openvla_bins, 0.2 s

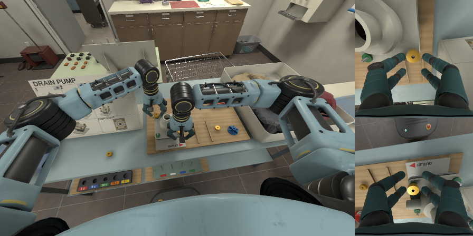R 13 70 517, 0 57 82, -100 3 -2, 32, tips 19 -24 131, 19 24 131, -19 25 131, -19 -25 131. L -106 -33 591, -1 57 82, -100 2 -2, 33, tips 19 24 131, 19 -25 131, -19 -25 131, -19 24 131. Base. Head -9 54. Camera 582, 0 -58 -82

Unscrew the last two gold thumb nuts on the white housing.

129 128 128 128 128 128 23 128 134 128 128 122 128 128 122 128 128 134 128 129 129 128 126 130 127 17 128 122 128 128 134 128 128 134 128 128 122 128 128 128 128 128 128
